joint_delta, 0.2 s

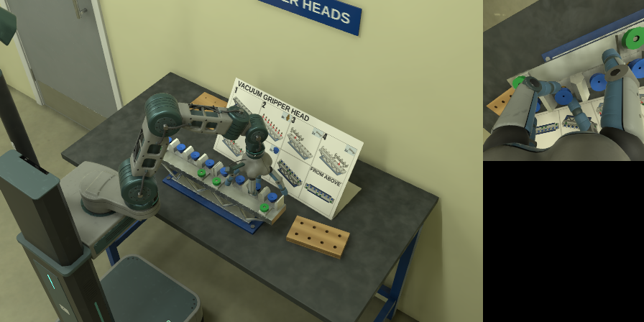R joints 79 -39 17 104 1 59 -63, 380 -403 147, 0 -1 -100, 92 38 -1, 22, tips 0 -20 157, 97 0 156, 0 21 156, -97 0 156. Torso joints 592. Base. Camera -648 -1170 1579, 55 44 -71, 60 -80 -3

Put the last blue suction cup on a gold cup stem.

R500500503501499497500485t500521489i500500500m500465477r500500500 B500500500
